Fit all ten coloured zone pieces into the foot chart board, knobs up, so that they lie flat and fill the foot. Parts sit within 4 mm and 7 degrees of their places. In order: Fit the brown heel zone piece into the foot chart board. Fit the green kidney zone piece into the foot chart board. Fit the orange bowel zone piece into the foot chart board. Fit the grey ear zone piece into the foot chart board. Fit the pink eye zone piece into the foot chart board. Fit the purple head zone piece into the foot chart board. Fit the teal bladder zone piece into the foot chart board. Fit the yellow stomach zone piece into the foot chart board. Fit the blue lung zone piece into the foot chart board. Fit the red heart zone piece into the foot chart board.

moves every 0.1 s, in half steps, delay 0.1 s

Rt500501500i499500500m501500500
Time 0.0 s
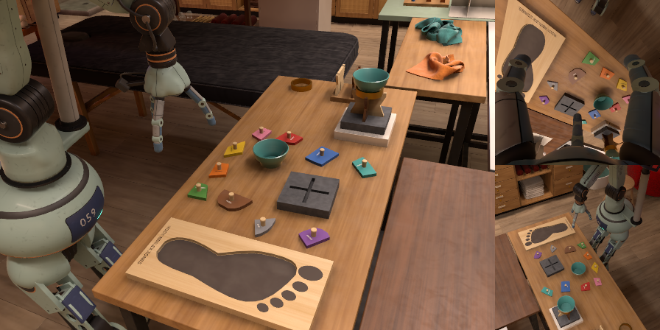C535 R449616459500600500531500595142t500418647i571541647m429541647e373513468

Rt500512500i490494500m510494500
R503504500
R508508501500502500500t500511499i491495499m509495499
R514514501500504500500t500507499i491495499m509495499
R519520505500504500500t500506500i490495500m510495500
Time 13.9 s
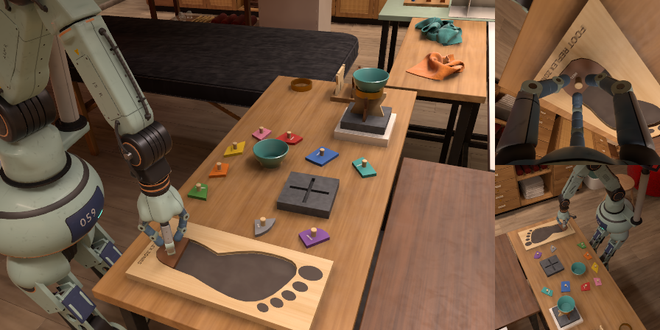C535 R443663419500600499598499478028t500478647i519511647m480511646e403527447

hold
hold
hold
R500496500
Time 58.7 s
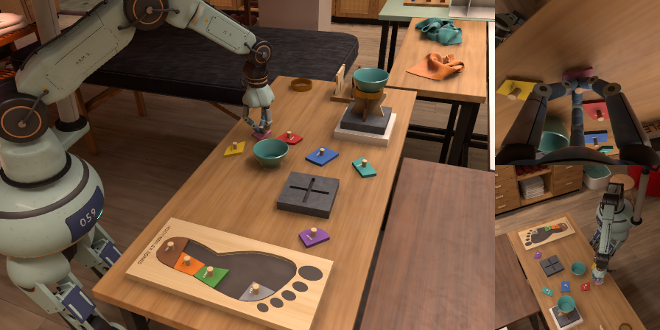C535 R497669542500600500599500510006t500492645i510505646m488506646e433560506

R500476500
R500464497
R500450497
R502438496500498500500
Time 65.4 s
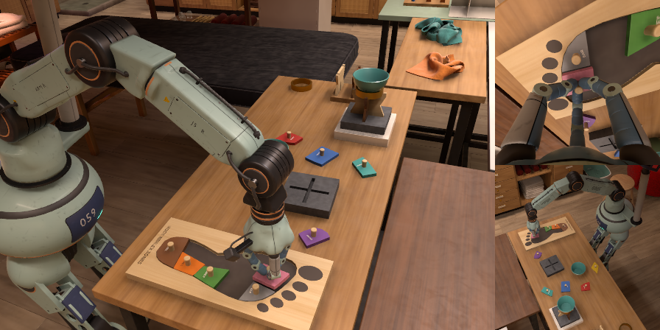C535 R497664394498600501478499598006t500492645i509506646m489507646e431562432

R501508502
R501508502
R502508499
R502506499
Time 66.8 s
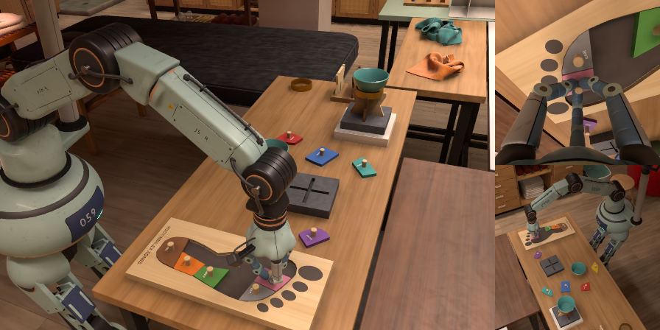C535 R498667394498600501478498598006t500492645i509506646m489507646e432564432

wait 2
Rt500508496i483493490m517493491
Rt500503499i494497497m506498497
Rt500499500i501500500m499500500
Rt500497500i503502500m497502500
Rt500495500i504502500m496502500
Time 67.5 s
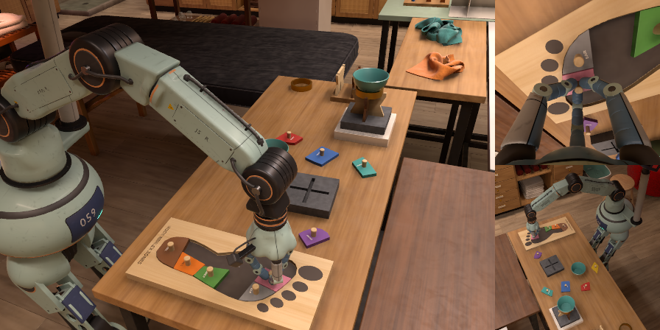C535 R498667394498600501479498598009t500490646i511507647m487507646e432565432

Rt500488500i509505500m492505500
Ri507504500
Rm497502500
hold
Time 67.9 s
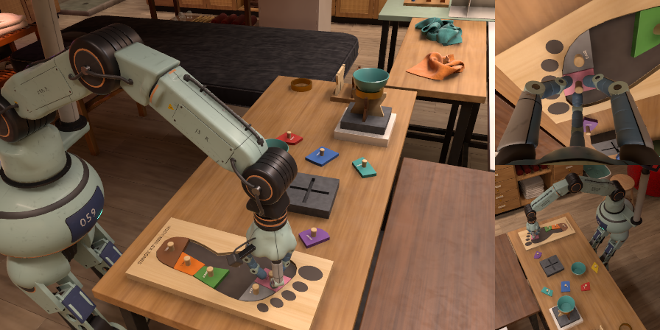C535 R498667394498600501479498598027t500479646i518511647m480512646e432565432

hold
hold
R500494500
R500484503
R500470503
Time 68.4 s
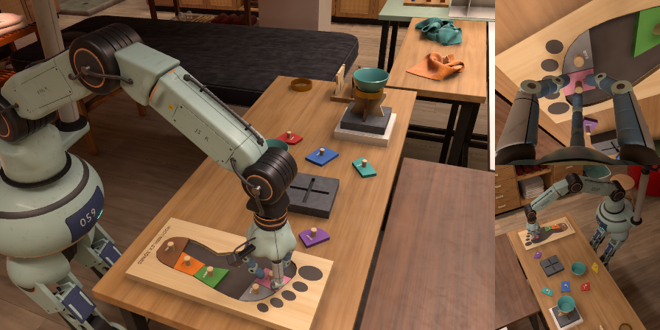C535 R498666394498600501479498598029t500478646i519511647m481511646e432564432

R500464500
R500476500
R500492500
hold
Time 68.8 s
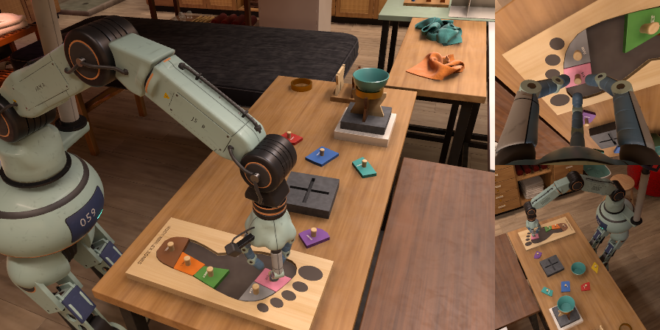C535 R498661394498600501479498598029t500478646i519511647m481511646e431561433

hold
R500496500500502500500
R500490500500504500500
R500482500500510500500
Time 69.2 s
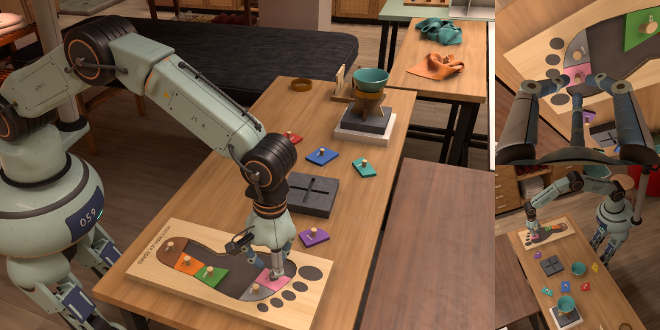C535 R498660394498600501480498598029t500478646i519511647m481511646e431561433

R503478503500518500500
R510476512500524500500
R519480526500530500500
R525488533500532500500
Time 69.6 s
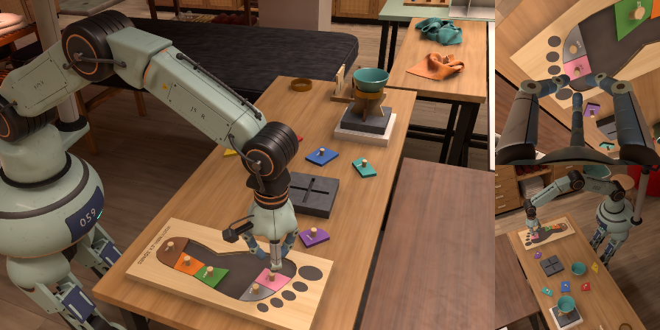C535 R500655397498600501498499600029t500478646i519511647m481511646e431559435

R528494539500534500500
R529498541500534500500
R529500538500534500500
R529500538500534500500
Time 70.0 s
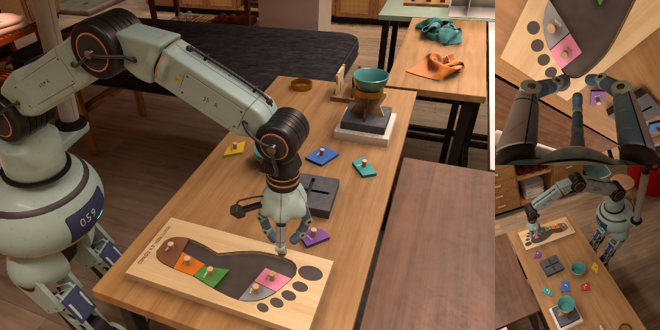C535 R506654405499600501523499597029t500478646i519511647m481511646e433560439

R528500537500534500500
R529498538500534500500
R531498540499534498500
R531500540499534498500
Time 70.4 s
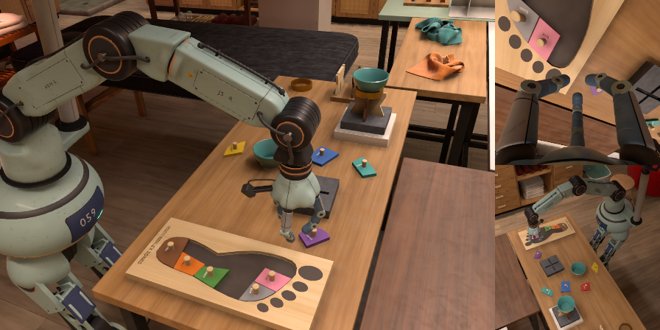C535 R513654414499600501548499588029t500478646i519511647m481511646e437563443

R532502538500536500500
R532504538500536500500
R531508537499534498500
R525516533499532498500
